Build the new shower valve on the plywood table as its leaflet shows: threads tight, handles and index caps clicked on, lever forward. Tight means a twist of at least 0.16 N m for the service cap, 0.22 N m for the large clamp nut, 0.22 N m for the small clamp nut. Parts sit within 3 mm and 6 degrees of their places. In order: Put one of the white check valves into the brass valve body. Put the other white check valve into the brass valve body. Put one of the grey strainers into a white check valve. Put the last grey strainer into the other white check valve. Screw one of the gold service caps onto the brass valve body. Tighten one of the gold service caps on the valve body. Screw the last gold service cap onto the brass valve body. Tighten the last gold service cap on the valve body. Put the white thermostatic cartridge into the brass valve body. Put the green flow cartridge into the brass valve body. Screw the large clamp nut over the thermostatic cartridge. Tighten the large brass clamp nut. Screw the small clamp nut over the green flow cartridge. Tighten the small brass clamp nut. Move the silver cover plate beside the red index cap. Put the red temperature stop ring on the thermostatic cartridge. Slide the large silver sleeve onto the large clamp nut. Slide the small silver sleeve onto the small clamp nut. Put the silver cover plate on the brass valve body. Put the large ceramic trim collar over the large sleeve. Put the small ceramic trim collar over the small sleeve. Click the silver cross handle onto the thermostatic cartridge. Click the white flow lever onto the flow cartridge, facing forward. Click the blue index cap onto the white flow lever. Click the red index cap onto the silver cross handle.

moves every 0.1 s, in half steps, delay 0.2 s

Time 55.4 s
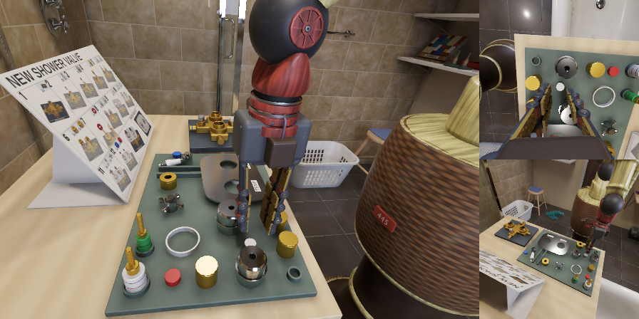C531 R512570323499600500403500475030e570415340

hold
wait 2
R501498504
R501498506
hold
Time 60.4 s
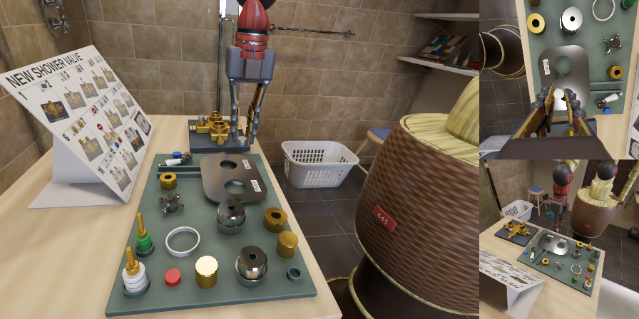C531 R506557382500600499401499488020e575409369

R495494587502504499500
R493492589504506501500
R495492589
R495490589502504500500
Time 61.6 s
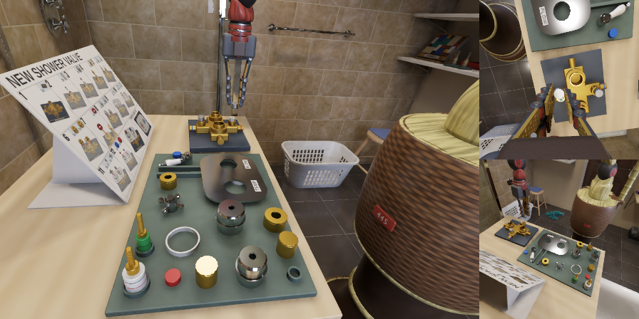C531 R501555438500600499400500496020e570417395

R501500523
hold
hold
hold
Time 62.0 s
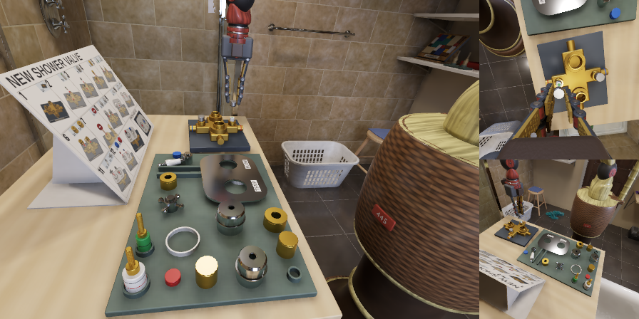C531 R500557447500600500400500496020e568421401

hold
hold
hold
hold
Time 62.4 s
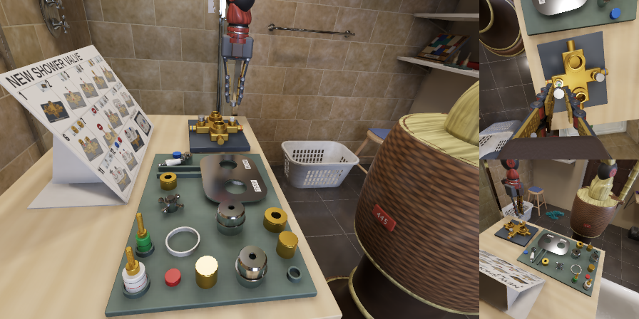C531 R500557447500600500400500496020e568421401

hold
hold
R503496497
R501496494
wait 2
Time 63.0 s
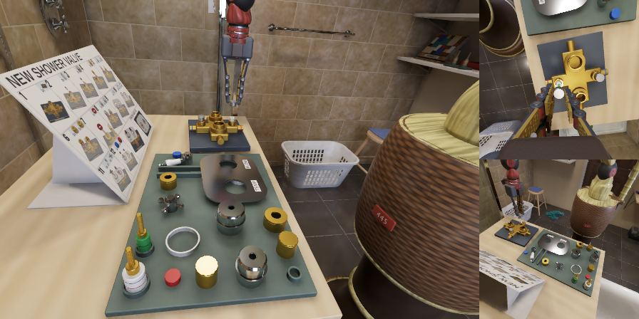C531 R500557447500600500400500496020e568421401

hold
R504502499
R504508499
R502516499
R502520500
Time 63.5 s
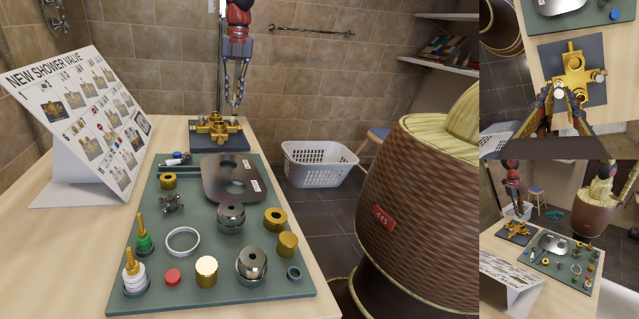C531 R500557446500600500400500496020e568421401

R502524500
R502522500
R502516499
R502510499
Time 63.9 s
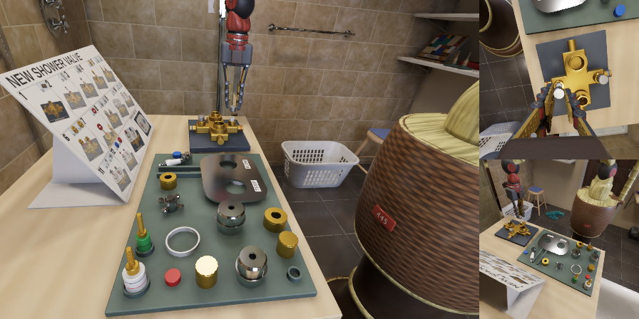C531 R500563447500600500400500496020e565425402

hold
R502498499
hold
hold
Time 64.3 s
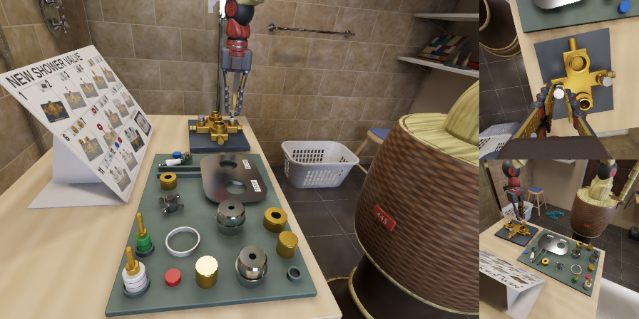C531 R500565447500600500400500496020e565426403

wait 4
R502498499
hold
R502500499
R502502499
R502502499
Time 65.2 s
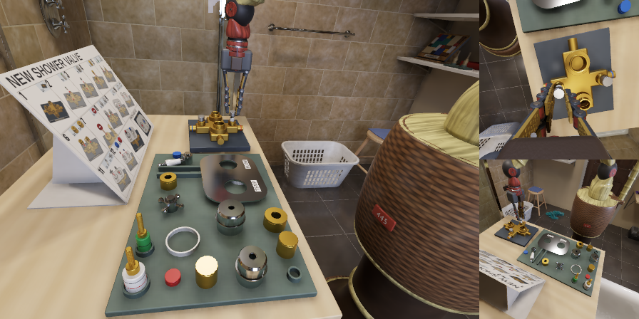C531 R500566447500600500400500496020e565426403

R502502499
R502502499
R502502499
R502500499
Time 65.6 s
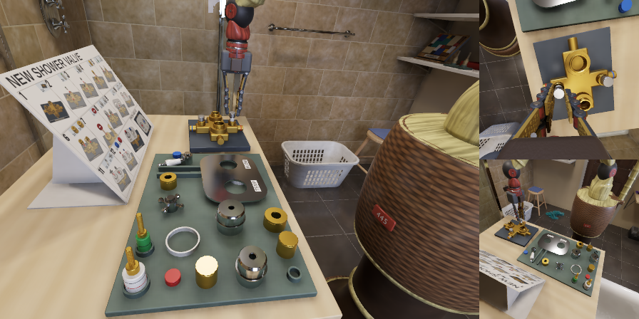C531 R500567447500600500400500496020e564426403

R502500499
R502502499
R502502499
R502502499
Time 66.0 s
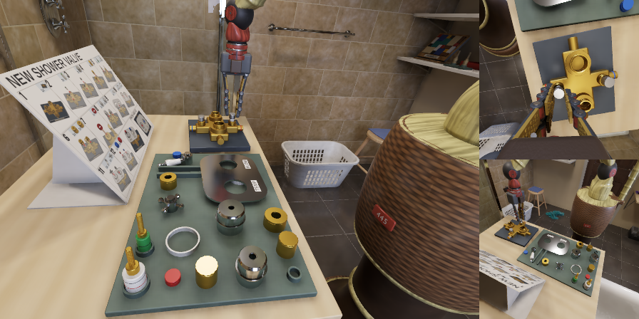C531 R500568447500600500400500496020e564427403

R502500499
R502500499
R502500499
R502502499
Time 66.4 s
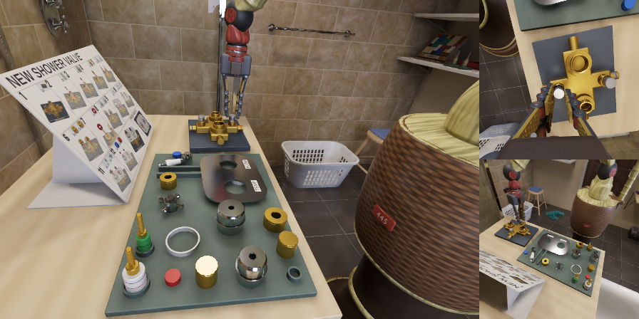C531 R500569447500600500400500496020e563428404

hold
R502498499
hold
hold
hold
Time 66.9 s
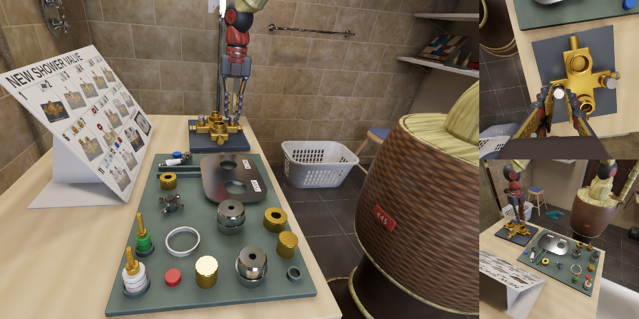C531 R500570447500600500400500496020e563428404

R502496499500500500515
R502496499500500500512
hold
hold
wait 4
